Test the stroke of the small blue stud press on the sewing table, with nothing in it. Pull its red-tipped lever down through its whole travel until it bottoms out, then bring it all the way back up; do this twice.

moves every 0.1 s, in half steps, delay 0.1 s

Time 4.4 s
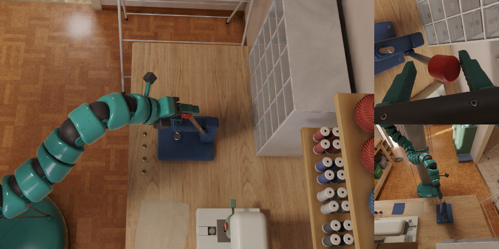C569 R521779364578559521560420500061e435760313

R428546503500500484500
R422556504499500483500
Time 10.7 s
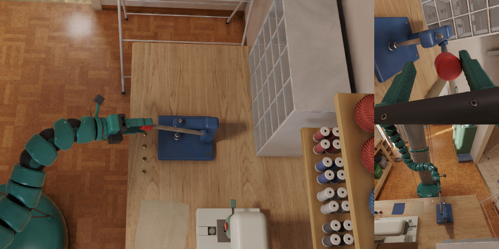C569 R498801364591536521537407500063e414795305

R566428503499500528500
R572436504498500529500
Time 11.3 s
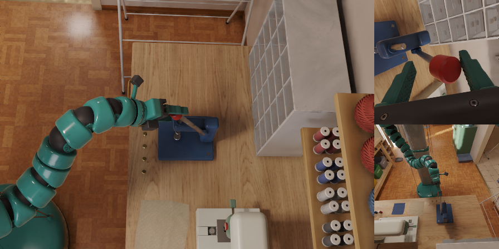C569 R522779365577561521562421500062e438766317

R570486505500500519500
R552494503501500514500
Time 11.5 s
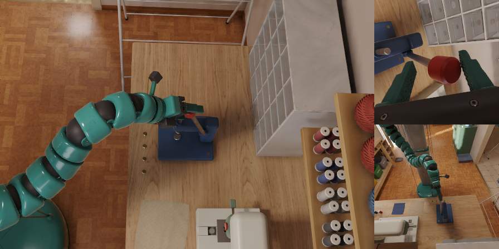C569 R531778365572566521568426500062e444757320

R534494502501500510514
R513496498
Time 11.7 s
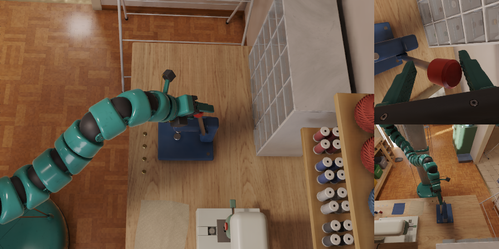C569 R535777365569569521570429500061e447752322

R501498498499500502500
hold
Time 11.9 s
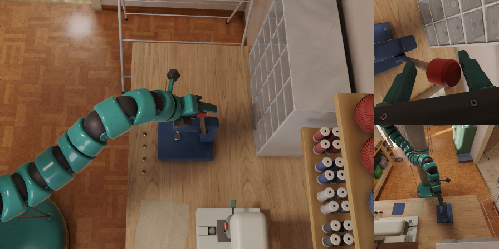C569 R535777365569569521571430500061e448751322

R497500501500500500503
R497500501500500500485
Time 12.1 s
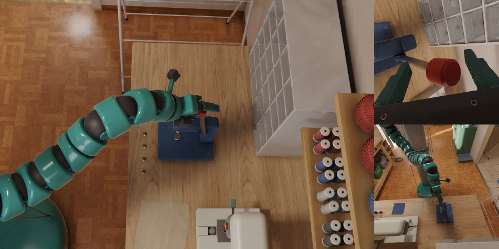C569 R535777365569569521571430500076e448751322

hold
hold
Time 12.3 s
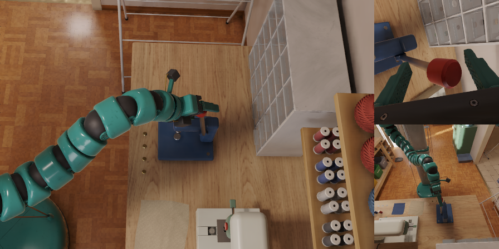C569 R535777365569570521571430500070e448751322

hold
hold
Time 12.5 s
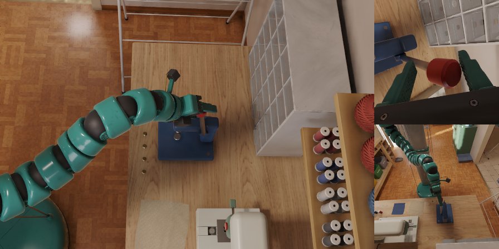C569 R535777365569570521571430500061e448751322

hold
hold
R496498500
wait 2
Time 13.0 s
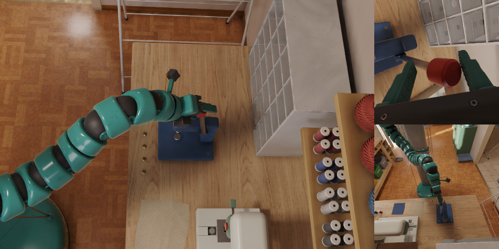C569 R535777365569570521571430500061e448751322

R496496500500500500540
R486490496500500500540
R474478493501500498540
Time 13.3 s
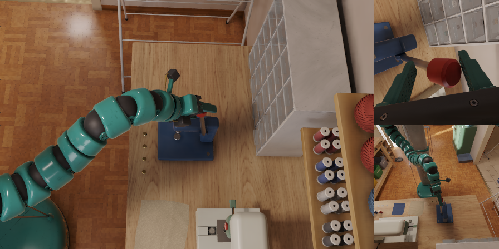C569 R535777365569570521571430500061e447751321

R454458486501500498540
R439438481500500500540
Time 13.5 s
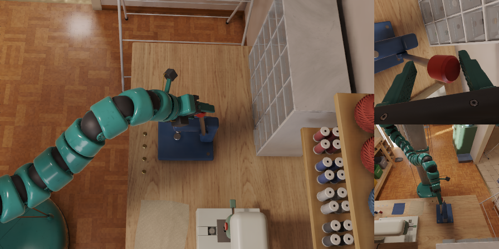C569 R532774364569569521571429500080e446753320

R431422479
R428418480
